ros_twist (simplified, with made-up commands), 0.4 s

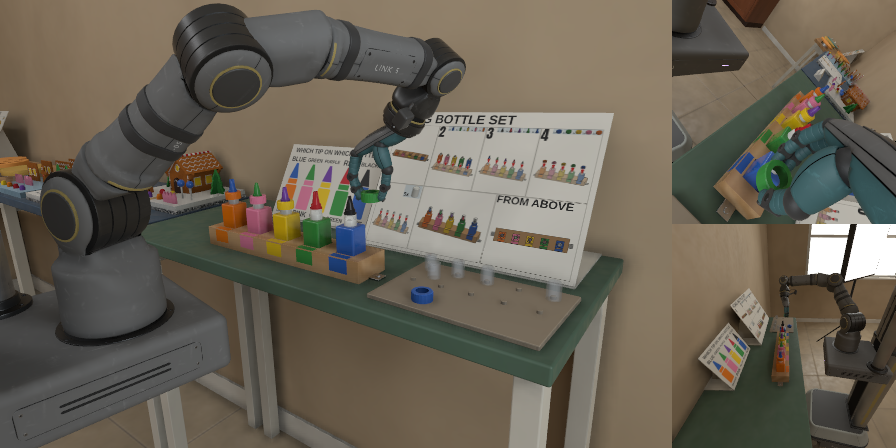R 443 -111 157, 0 0 -100, -20 98 0, 25, tips 13 20 104, 20 58 106, 5 59 105. Base. Camera -97 -661 329, 62 74 -28, 76 -65 -4

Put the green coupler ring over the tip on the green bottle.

twist: {linear: {x: -0.003, y: 0.220, z: 0.008}, angular: {x: -0.01, y: 0.00, z: 0.93}}
gripper: {position: 0.010}
thumb: {thumb_x: 0.000, thumb_y: 0.000, thumb_z: 0.000}
index: {index_x: 0.000, index_y: 0.000, index_z: 0.000}
middle: {middle_x: 0.000, middle_y: 0.000, middle_z: 0.000}
cmd_vel: {linear: {x: 0.000, y: 0.000}, angular: {z: 0.000}}
